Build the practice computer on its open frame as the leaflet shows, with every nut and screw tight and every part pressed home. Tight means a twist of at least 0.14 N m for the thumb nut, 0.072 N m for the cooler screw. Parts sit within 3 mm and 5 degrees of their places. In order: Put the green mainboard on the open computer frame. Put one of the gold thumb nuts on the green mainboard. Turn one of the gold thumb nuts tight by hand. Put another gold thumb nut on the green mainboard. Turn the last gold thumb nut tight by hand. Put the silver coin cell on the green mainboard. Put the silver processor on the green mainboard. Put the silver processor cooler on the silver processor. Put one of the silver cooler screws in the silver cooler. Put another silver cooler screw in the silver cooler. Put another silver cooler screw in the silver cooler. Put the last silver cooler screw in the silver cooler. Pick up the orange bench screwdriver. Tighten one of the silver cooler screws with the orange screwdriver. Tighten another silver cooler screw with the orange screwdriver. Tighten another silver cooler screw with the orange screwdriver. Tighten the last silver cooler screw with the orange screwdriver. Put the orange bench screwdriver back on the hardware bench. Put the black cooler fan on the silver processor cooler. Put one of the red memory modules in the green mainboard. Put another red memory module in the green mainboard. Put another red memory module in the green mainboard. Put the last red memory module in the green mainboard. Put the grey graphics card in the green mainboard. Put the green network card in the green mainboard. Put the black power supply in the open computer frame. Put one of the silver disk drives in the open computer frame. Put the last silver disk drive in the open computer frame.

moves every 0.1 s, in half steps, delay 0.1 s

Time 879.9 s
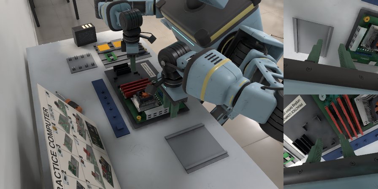C542 R483655467500600500507500400040e449615535 L516648392500600501460499592039e573598339

B479475500
B475471500
B473468500
B471466500
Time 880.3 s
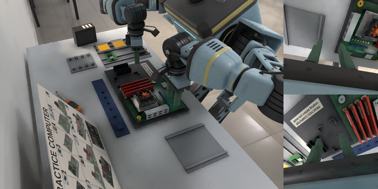C542 R488655483500600500507500400040e454615551 L521648407500600501460499592039e578598355

B470465500
B471466500
B472467500
B473469500
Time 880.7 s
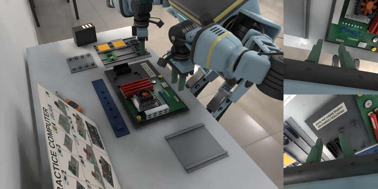C542 R494655502500600499507499400040e460615570 L527648427500600501460499592039e584598374

B476471500
B479475500
B483480500
B488486500
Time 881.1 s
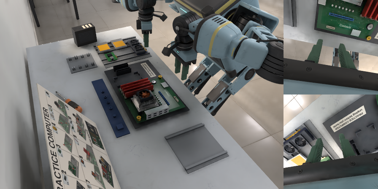C542 R499655518500600499507499400040e464615584 L532648442500600501460499592039e588598388

B493492501
hold
hold
hold
